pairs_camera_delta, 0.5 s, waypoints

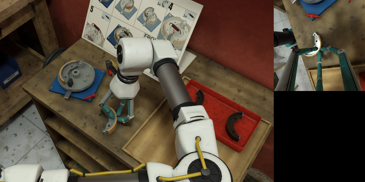R -65 81 978, -19 60 78, 97 0 24, 9, tips 0 -12 200, 9 5 199, -8 6 200. Base. Camera 858, 0 -59 -81

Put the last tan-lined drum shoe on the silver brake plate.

position x=+2 y=-8 z=-12 rotation rx=+0.0 ry=+0.3 rz=-0.2 grip=-9 thumb thumb_x=+0 thumb_y=+12 thumb_z=-5 index index_x=-14 index_y=-9 index_z=-6 middle middle_x=+13 middle_y=-8 middle_z=-7 | base forward=+0 left=+0 turn_left=+0.0
